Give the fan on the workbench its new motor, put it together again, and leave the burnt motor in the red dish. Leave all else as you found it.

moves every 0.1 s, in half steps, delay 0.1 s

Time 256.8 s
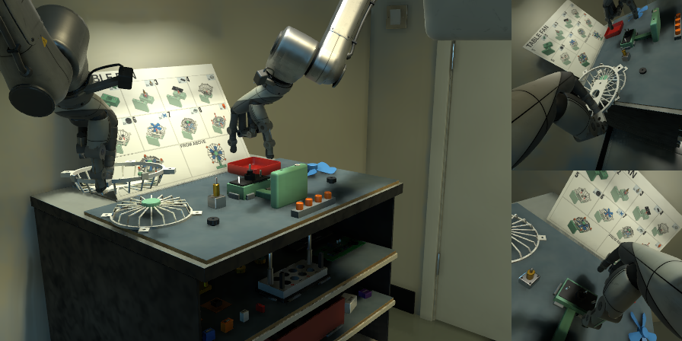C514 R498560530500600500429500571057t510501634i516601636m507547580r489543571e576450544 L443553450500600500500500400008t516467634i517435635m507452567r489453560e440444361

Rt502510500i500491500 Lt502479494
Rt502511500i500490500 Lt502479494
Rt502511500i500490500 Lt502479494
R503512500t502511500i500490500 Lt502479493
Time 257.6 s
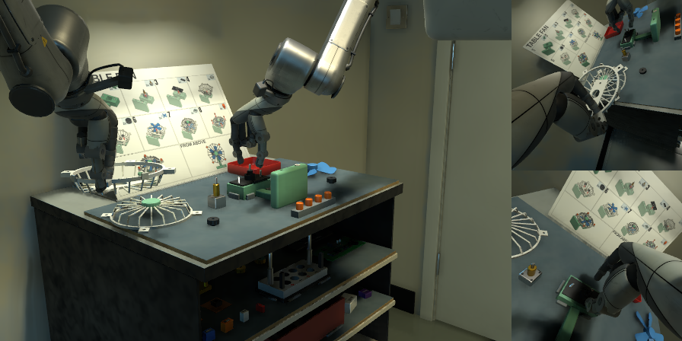C514 R498567530500600500429500571021t514525634i517576635m507547580r489543571e575456543 L443553450500600500500500400008t516467634i517435635m507452567r489453560e440444361

R503530500t500502500 Lt502479493
R503516500i500496499 Lt502479493
Rt500501500i499500500 Lt502479493
Rt500502500i500498500 Lt502479493
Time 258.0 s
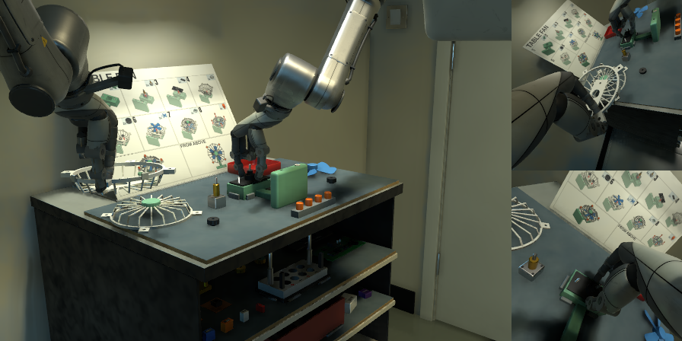C514 R498572530500600500429500571018t515527634i517574635m507547580r489543571e574461542 L443553450500600500500500400008t516467634i517435635m507452567r489453560e440444361

R503498500t500506499i500495499m500500498r500500499 Lt502479493
Rt500501500i500499500m500500501r500500501 Lt502479493
Rt500502500i499498500m500500501 Lt502479493
Rt501502501i500498501r500500501 Lt502479493
Rt501504500 Lt502479493
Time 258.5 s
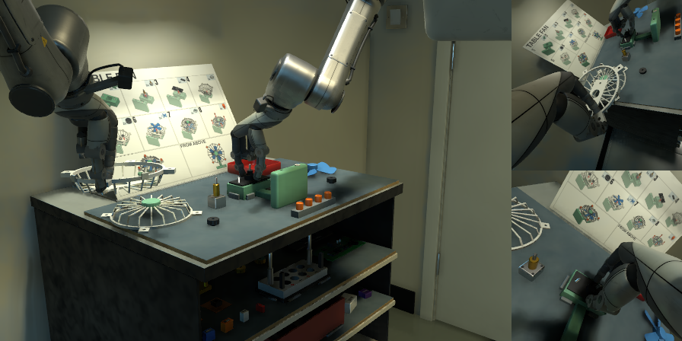C514 R497572530500600500429500571014t515529634i516572635m507547580r489543572e574462542 L443553450500600500500500400008t516467634i517435635m507452567r489453560e440444361

Rt501504500i501495500 Lt502479493
Rt500499500i500494500 Lt502479493
Rt500503499i500496499 Lt502479493
Rt501508498i501493498m500500498r500500498 Lt502479493
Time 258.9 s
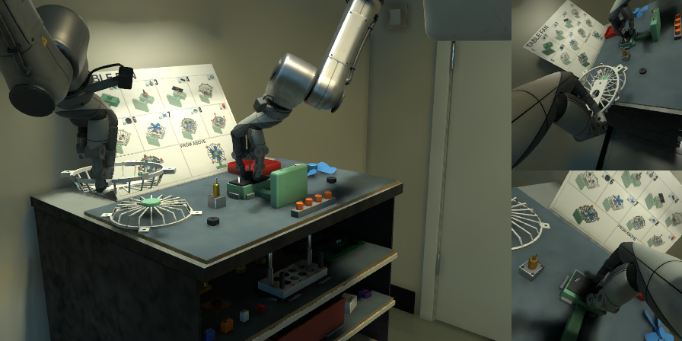C514 R497572530500600500429500571011t515530635i516568636m507547580r489543572e574462542 L443553450500600500500500400008t516467634i517435635m507452567r489453560e440444361

Rt501513497i501492497m500500496r500500497 Lt502479493
Rt501512497r500500497 Lt502479493
R503498500t501511497i501490497m500500497r500500497 Lt502479493
R503488500t501511497m500500497r500500497 Lt502479493
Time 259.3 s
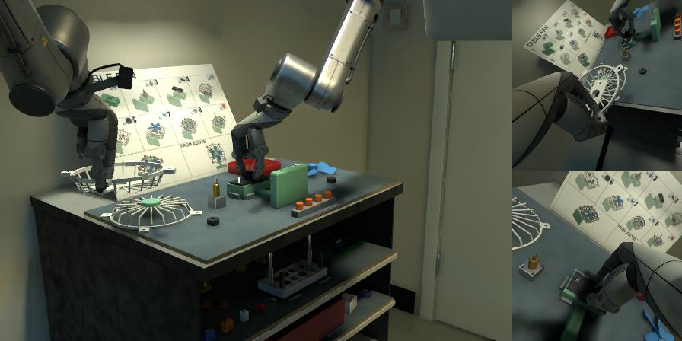C514 R498572530500600500429500571010t515532634i516568635m507547577r489544569e574462542 L443553450500600500500500400008t516467634i517435635m507452567r489453560e440444361

R503474500t501511497m500500497r500500497 Lt502479493
R503464500e500470503 Lt502479493
R503462500t501510497m500500497r500501497e499466502 Lt502479493
R503462500t500509498i501492498m500500497r500501497e497466500 Lt502479493
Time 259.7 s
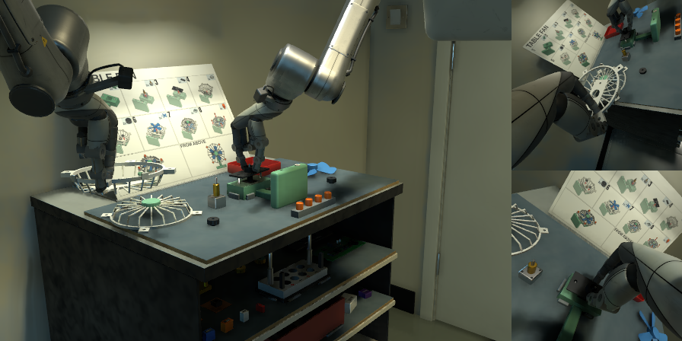C514 R498567530500600500429500571009t516532634i516568635m507548574r489544565e575458543 L443553450500600500500500400008t516467634i517435635m507452567r489453560e440444361

R502462501t501506499i501495499m500500497r500501497 Lt502479493
R489468517t500505499i500496499r500501499 Lt502479493
R475476536m500500501r500501501 Lt501479493
R457488555r500500502e482494491 Lt501479493
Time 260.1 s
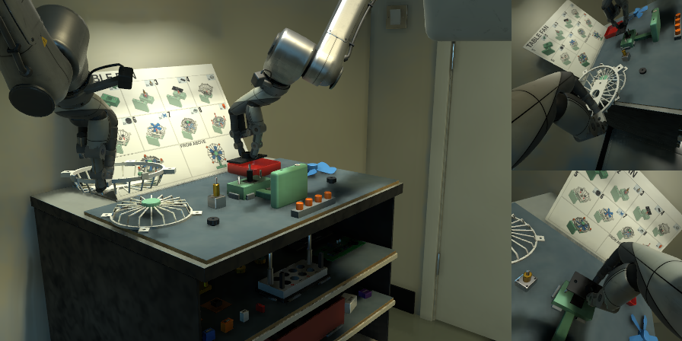C514 R496560533500600500429500571009t516532634i516568636m507548570r489545562e575451543 L443553450500600500500500400008t516467634i517435635m507452567r489453560e440444361

R447502568t500505499i501495499m500500502e473506482 Lt501479493
R456530557t500506498i501494498 Lt501479493
R473560538t500507498i501493498m499500500 Lt501479493
R491572518t500508498i501492498m500500498r500501499 Lt501479493
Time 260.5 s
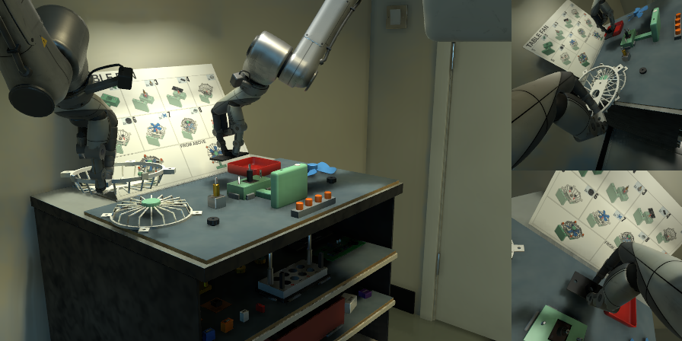C514 R486564545501600500429501571009t516533634i517568635m507548572r489545564e571453541 L442553450500600500500500400008t516467634i517435635m507452567r489453560e440444361

R502570504t500509498i501491498m500501497r500501498 Lt501479493
R506554499t501510497i502490497r500501497e506570492 Lt501479493i503519493
R504540498t501510497m500501498e506556492 Lt501479493
R504522498t501509498i501492498e506534495 Lt501479493
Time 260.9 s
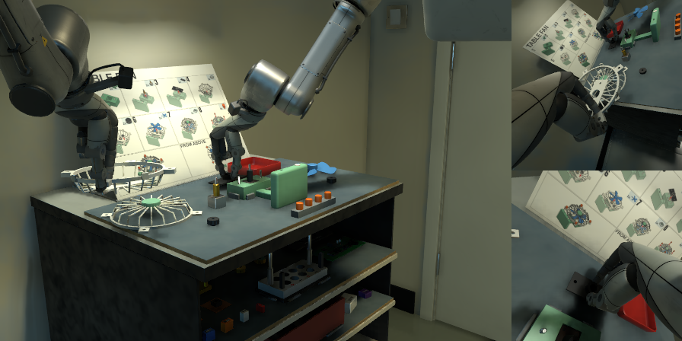C514 R485577547501600500429501571009t516532634i517567635m507549569r489546562e570467539 L443553450500600500500500400007t516467634i517435635m507452567r489453560e440444361

Rt501506499i500496499e502516497 Lt501479493
Rt501505499i500497499m500499502r500500501 Lt501479493
Rm500499503r500499502 Lt501479493
Rm500499503r500499503 Lt501479493
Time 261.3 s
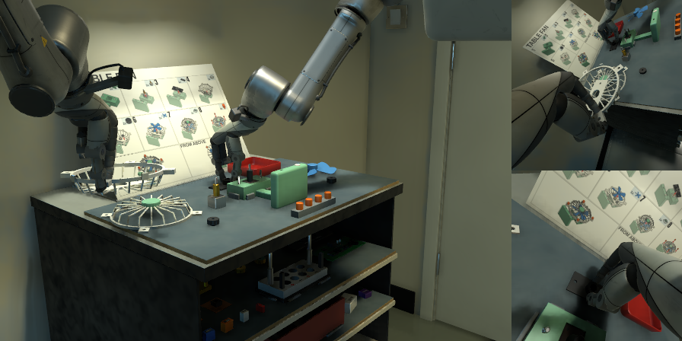C514 R485579546500600500429500571010t516533634i517568635m507548570r489546561e571471539 L443553450500600500500500400007t516467634i517434636m507452567r489453560e440444361

Rt500504499m500500502 Lt501479493
Rt500502500i500497500m500500501r500500501 Lt501479493
Rt500501500i500499500m500500499r500500499 Lt501479493
Rt500499500i500501500 Lt501479493
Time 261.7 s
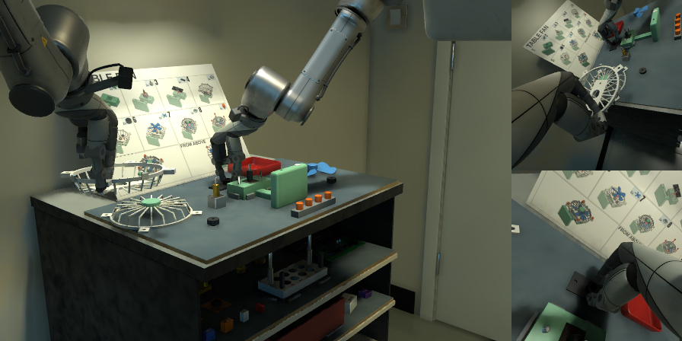C514 R485579546500600500429500571010t515532634i517568636m507548572r489545564e571471539 L443553450500600500500500400007t516467634i517434636m507452567r489453560e440444361

Lt501479493
R503492500t500499500i500501500 Lt501479493
R503472500t500499500i500502500 Lt501479493
R503450500t500497500i500504500 Lt501479493
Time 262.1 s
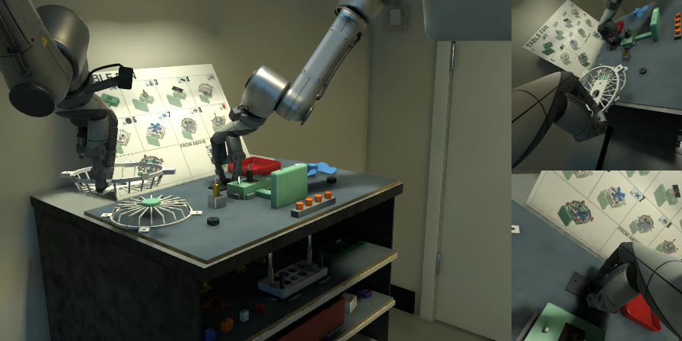C514 R485578546500600500429500571012t515531634i517570635m507548571r489545563e572471539 L443553450500600500500500400007t516467634i517434636m507452567r489453560e440444361

R506432495t500496500m500500502r500499503e501442511 Lt501479493
R516424482m500499505r500499505e503434512 Lt501479493
R535426461m500500507r500499506e513432515 Lt501479493i504520493
R548442444m499500506r500499505 Lt501479493
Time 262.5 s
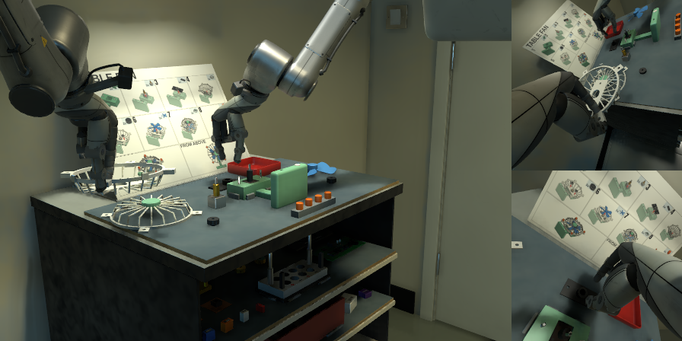C514 R487564544500600500429499571017t515527634i517574635m507547574r489544567e573460542 L443553450500600500500500400007t516467634i517434636m507452567r489453560e440444361

R547470443m499499503 Lt501479493
R539494452i499500500m500500502r500500502 Lt501480493i502521492
R531510463m500500502e500508500 Lt501480493
R521512476e498510499 Lt501480493
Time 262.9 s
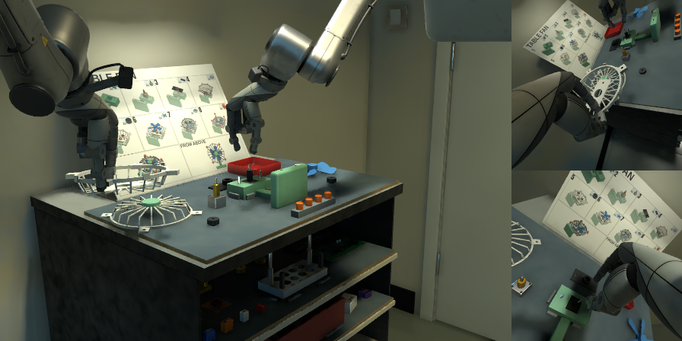C514 R496559533500600501429499571017t515527634i516574635m507546579r489543571e578453545 L443553450500600500500500400007t516466634i518434636m507452567r489453560e440444361

R511508486e497506498 Lt501480493
Lt501480493
Lt501480493
R504498501 Lt501480493
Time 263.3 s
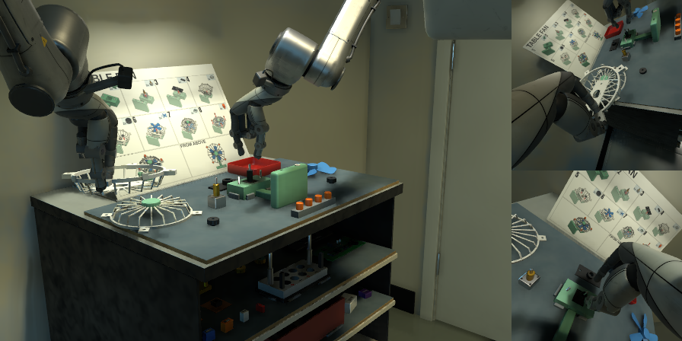C514 R497561530500600500429500571017t515527634i516574636m507546580r489544571e578454545 L443553450500600500500500400007t516466634i517434636m507452567r489453560e440444361

Lt501480493
Lt501480493
Lt501480493
R504498501 Lt501480493
Lt501480494
Lt501480494
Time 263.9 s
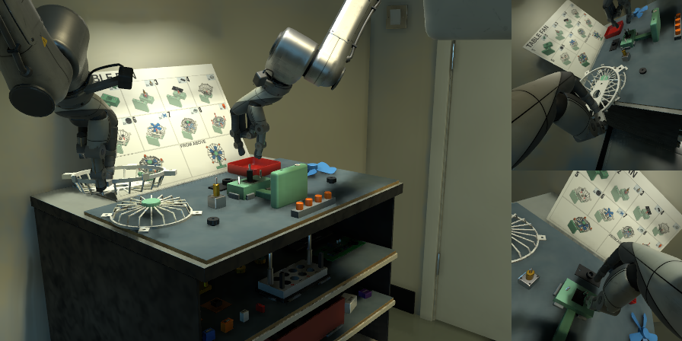C514 R498560531500600500429500571017t515527634i516574636m507546580r489544571e578454545 L443553450500600500500500400007t516466634i517434636m507452567r489453560e440444361

Lt501480494
R503500500t500501500i500498500 Lt501480493
R501512498t500503499i500497499 Lt501480493
R501528498t501507499i501492499m500501498r500500498 Lt501480493
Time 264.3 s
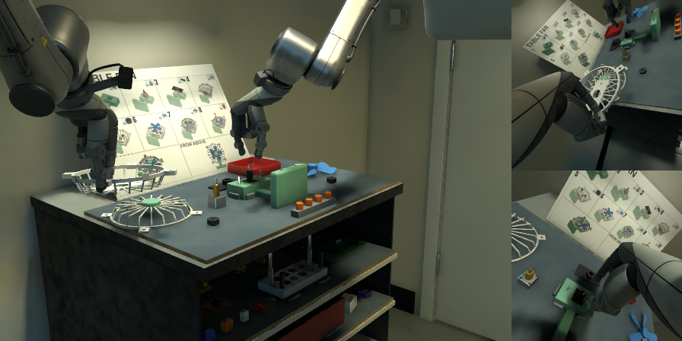C514 R498561531500600500429500571017t515527634i516574636m507546580r489544571e578454545 L443553450500600500500500400007t516466634i517434636m507452567r489453560e440444361

R503538500t500501500i500499500m500501500r500500501 Lt501480493
R503542500t500502500i500498500r500499500e493540492 Lt501480494
R503540500t499498501i499503501r500500501e493534492 Lt501480494
R503530500m500500501e495528494 Lt501480494
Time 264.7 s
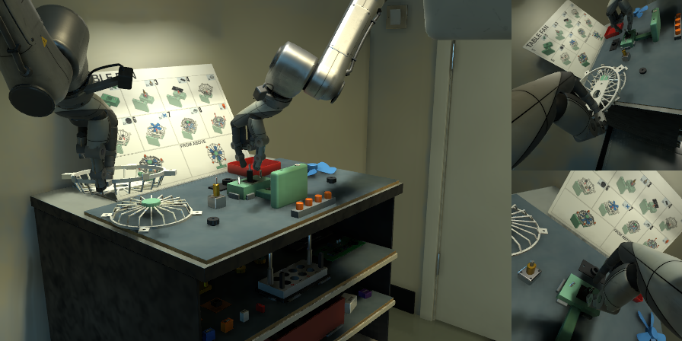C514 R498568531500600500429500571012t515531634i517570635m507547579r489543571e577461544 L443553450500600500500500400007t516466634i517434636m507452567r489453560e440444361

R503516500i500501500e498518496 Lt502480493
Re495506496 Lt502480493
Lt502480493
Lt502480493
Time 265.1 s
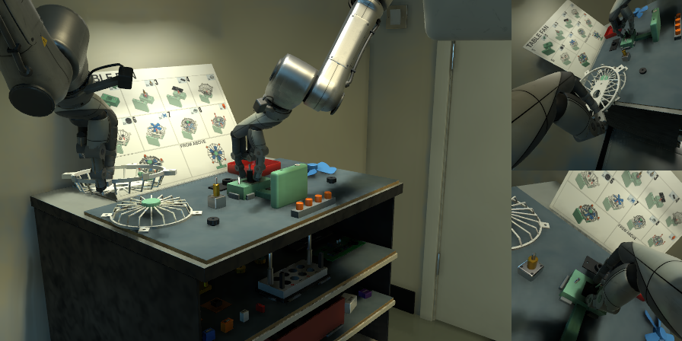C514 R497573531500600500429500571014t515529634i517572635m507547580r489543571e577465543 L443553450500600500500500400007t516466634i517434636m507452567r489453560e440444361

R503498500 Lt502480494
Lt502480494
Rt501504500i500498500 Lt502480494
Rt501506500i500496500 Lt502480493
R501498498t501506500i500496500 Lt502480493
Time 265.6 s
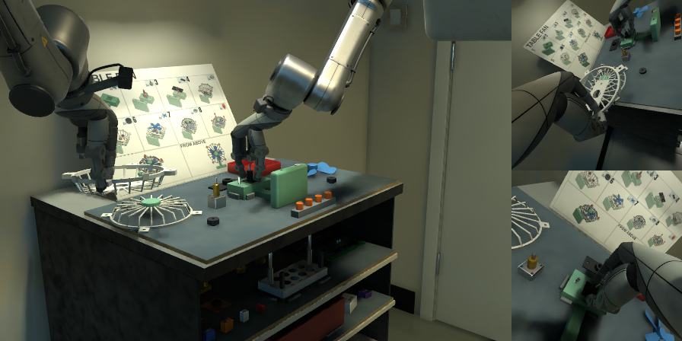C514 R498573530500600500429500571013t515530635i517571635m507547580r489544571e577465543 L443553450500600500500500400007t516466634i517434636m507452567r489453560e440444361

Rt501505500i500495500 Lt502480493
Rt501505500i500495500 Lt502480494
Rt500500499i500495500 Lt502481494
Rt500500499i501495500 Lt502481494
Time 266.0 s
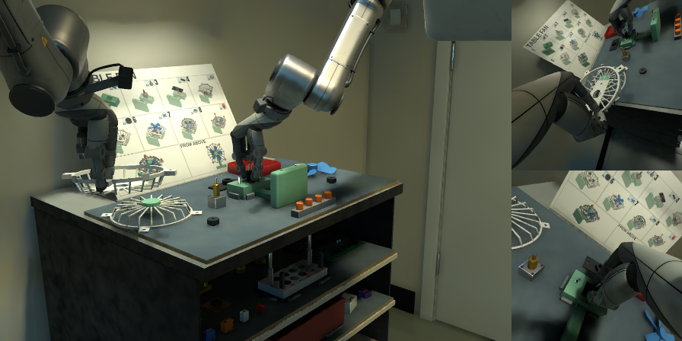C514 R497573530500600500429500571004t516536635i517565636m507547580r489544571e577465543 L443553450500600500500500400007t516466634i517434636m507452567r489453560e440444361

Ri501495500 Lt502480494
Rt500504499i500498499 Lt502480494
Rt501510498i501493497m500500498r500500498 Lt502480494
R504494498t502515496i502489495m500500496r500500497 Lt502480493
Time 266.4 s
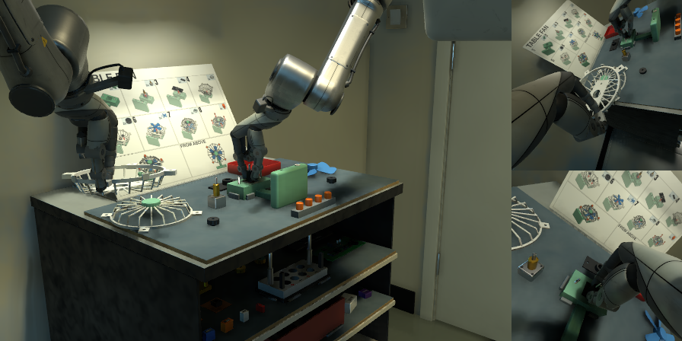C514 R497573530500600500429500571003t516536634i517562636m507547580r489544571e577465543 L443553450500600500500500400007t516466634i517434636m507452567r489453560e440444361

R504482498t501515495i502487495r500500497 Lt502480493
R503470500t501514496m500500497r500500497 Lt502480493
R503464500t501513496m500500497r500500497 Lt502481494
R502462501t501512497i502488496m500500497r500500497 Lt502481494
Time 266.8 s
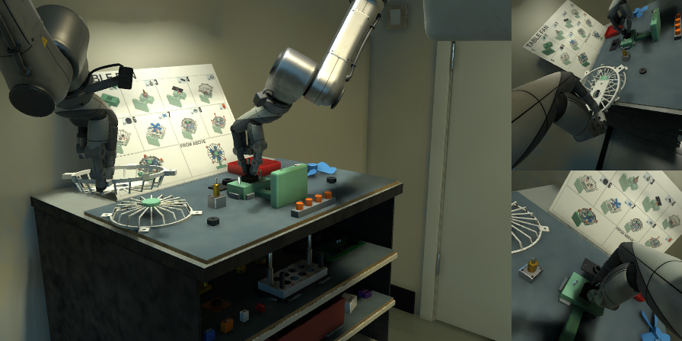C514 R497569530500600500429500571001t516538634i517562635m507548576r489544567e577462544 L443553450500600500500500400007t516466634i517434636m507452567r489453560e440444361

R502454504t501513496i502487496m500500497r500501497e502460504 Lt502481494
R504448518t501513495i502487495m500500497r500501497e504452505 Lt502480494
R505450549t501513496m500500497r500501497 Lt502480494
R504460579t501513496m500500497r500501497 Lt502480494
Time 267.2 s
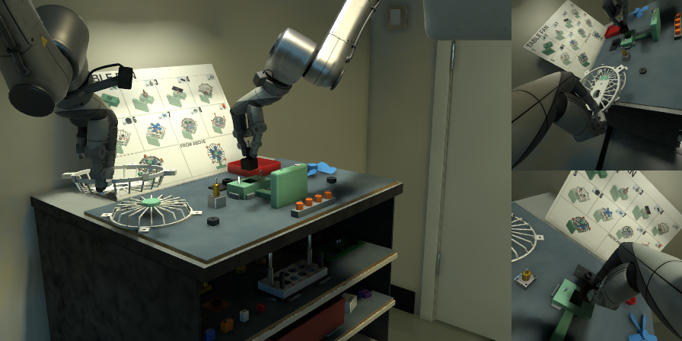C514 R497559533500600500429500571001t516538634i517561635m507548572r489545563e578454545 L443553450500600500500500400007t516466634i517434636m507452567r489453560e440444361

R507476606t501514496m500500497e532482514 Lt502480493
R507492619t501514496m500500497r500501498e524490511 Lt502480493
R506498623t501514495m500501498r500501499e515498507 Lt502480493
R505504618t501513495e511512506 Lt502481494
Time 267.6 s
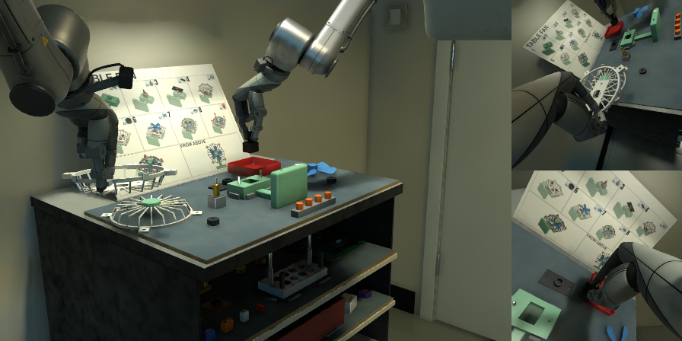C514 R498556553501600500429500571001t516538634i517562635m507548569r489546561e585449548 L443553450500600500500500400007t516466634i517434636m507452567r489453560e440444361

R506524603t501513495e504534501 Lt502481494
R507540579t501513496e497550498 Lt502481494
R504548541t501513496e492554494 Lt502481494
R503544512t501513496e491548493 Lt502481494
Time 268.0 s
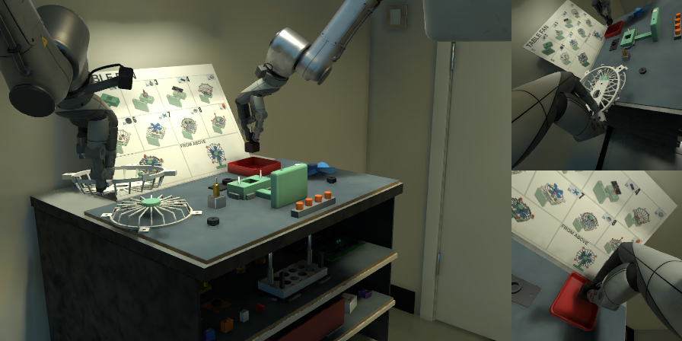C514 R499562576501600499429501570001t516538634i517562635m507549568r489546560e586454549 L443553450500600500500500400007t516466634i517434636m507452567r489453560e440444361

R503526500t501513496 Lt502481494
Rt501513496 Lt502481494
Rt501513496 Lt502481494
Rt501513496 Lt502481494
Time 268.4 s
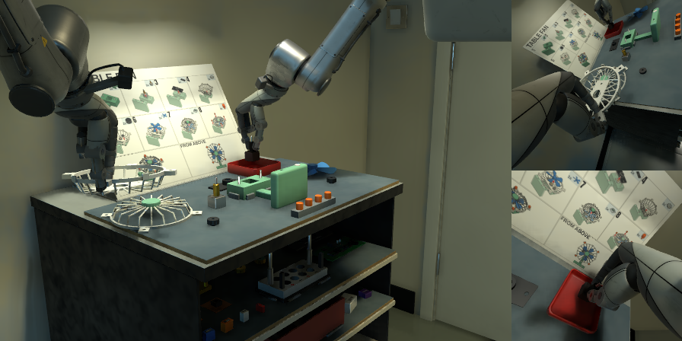C514 R499567577500600500429500571001t516538634i517562635m507549568r489546560e586459548 L443553450500600500500500400007t516466634i517434636m507452567r489453560e440444361

Rt501513496 Lt502481494
Rt501513496 Lt502481494
R502498497t501513496 Lt502481494
R502498497t501513496 Lt502481494
Rt501513496 Lt502481494
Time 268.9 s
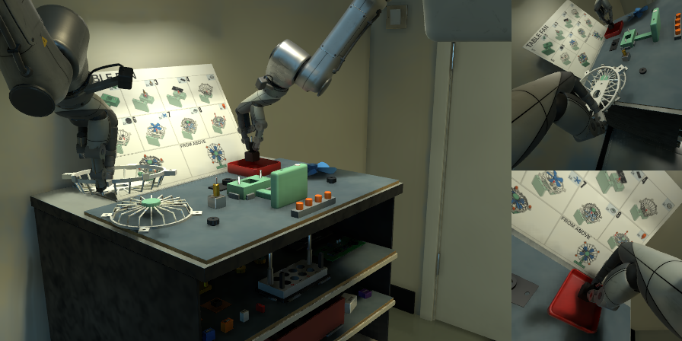C514 R499567577500600500429500571001t516538634i517562635m507549568r489546560e586460548 L443553450500600500500500400007t516466634i517434636m507452567r489453560e440444361

Rt501513496 Lt502481494
Rt501513496 Lt502481494
Rt501513496 Lt502481494
R503510500t501513496 Lt502481494
R503524500t501513496 Lt502481494
R504528498t501513496 Lt502481494
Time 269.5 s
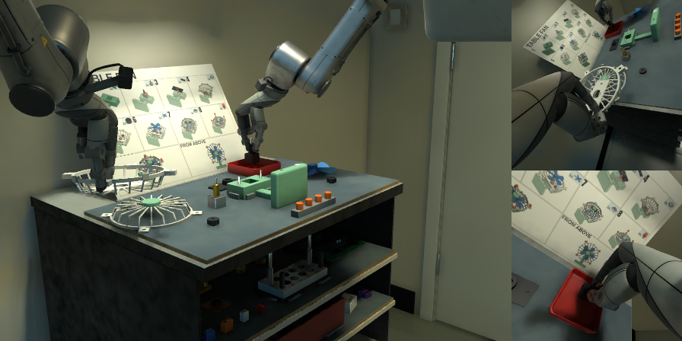C514 R499569576500600500429500571001t516538634i517561635m507549568r489546560e585461548 L443553450500600500500500400007t516466634i517434636m507452567r489453560e440444361

R503522500t501513496 Lt502481494
R504512498t501513496 Lt502481494
R503502500t501513496 Lt502481494
Rt501513496 Lt502481494
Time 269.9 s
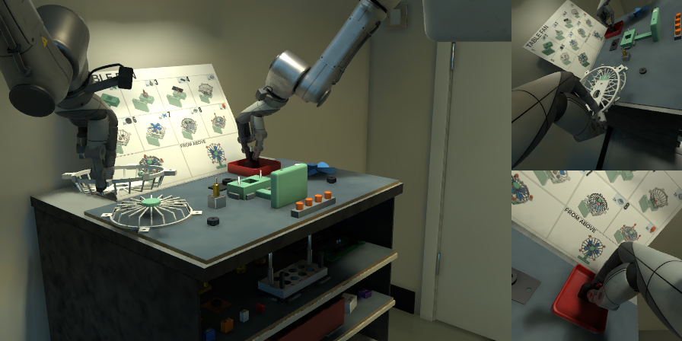C514 R499573576500600500429500571001t516538634i517561635m507549568r489546560e585465547 L443553450500600500500500400007t516466634i517434636m507452567r489453560e440444361

Rt501513496 Lt502481494
R504500498t501511496i502489496 Lt502481494
Rt501505499i501495499 Lt502481494
Rt500499500i500501500 Lt502481494
Lt502481494
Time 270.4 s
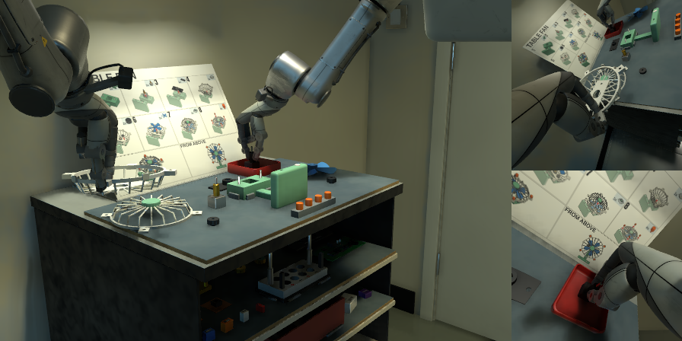C514 R499573576500600500429500571002t516537634i517562635m507549568r489546560e585466547 L443553450500600500500500400007t516466634i517434636m507452567r489453560e440444361

R503498500 Lt502481494
R503482500t500499500i500501500 Lt502481494
R503464500t500498500i500502500 Lt502481494
R503452500t499494500i499507500m500500502r500499502e498460503 Lt502481494
R504450498t499494500i499507500m500498504r500499506e498458503 Lt502481494
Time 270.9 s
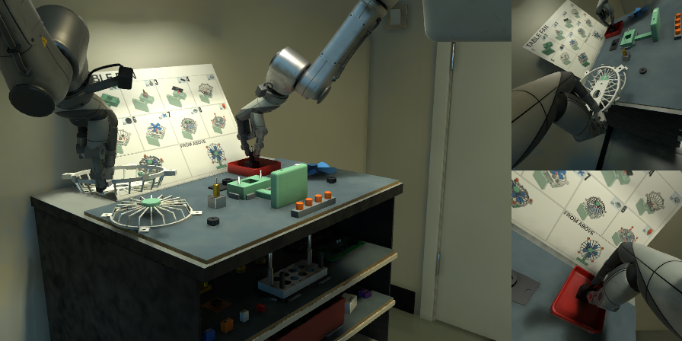C514 R499570576500600500429500571005t516535634i517564635m507549568r489546560e586463548 L443553450500600500500500400007t516466634i517434636m507452567r489453560e440444361

R498454476499502502500t499496500i499506500m500498508r500498508e493458499 Lt502481494
R491460450m500500505r500498507
R481472423500502500500m500500505r500499505
R475488398m499501504
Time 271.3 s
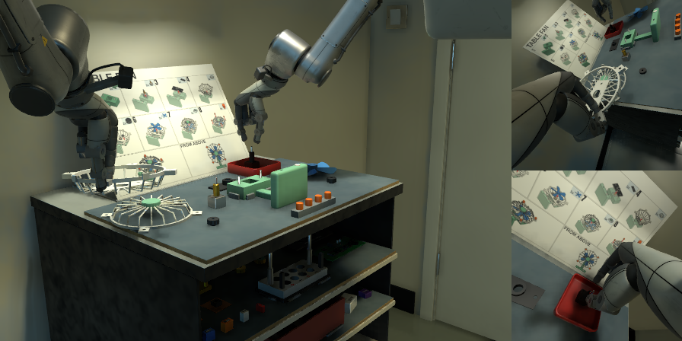C514 R497560571499600500430499571014t515530634i516572635m507547575r489544568e586454548 L443553450500600500500500400007t516466634i517434636m507452567r489453560e440444361

R474496384498504499500m499500502r500500502e452496478
R471498377498504499500m500500502
R471498377m500500502
R471498377500502500500e441508465
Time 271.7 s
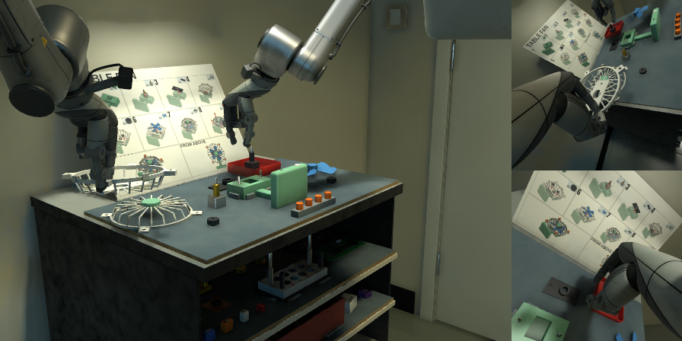C514 R492559551499600500431500573014t515529634i516572635m506547578r489544571e578452545 L443553450500600500500500400007t516466634i517434636m507452567r489453560e440444361

R472500380500504500500e436510458
R474500384m500500501e434512454
R477500402500502500500e446510458
R483502421500502500500
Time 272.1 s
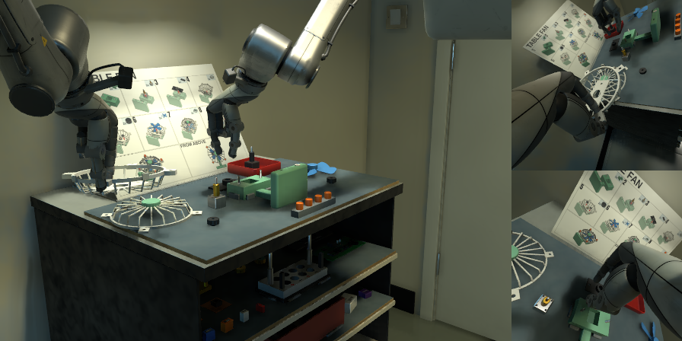C514 R484559522499600500433500574014t515529634i516572635m507547580r489543571e565454537 L443553450500600500500500400007t516466634i517434636m507452567r489453560e440444361

R488508443500502500500
R493516460
R497512478
hold
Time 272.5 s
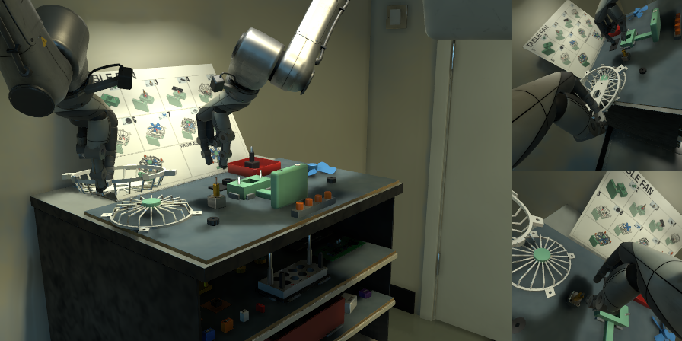C514 R481561509500600500434500575014t515529634i516572635m507547580r489543571e558458531 L443553450500600500500500400007t516466634i517434636m507452567r489453560e439444361

hold
R503498500500502500500
R503498500
R503498500500500500500
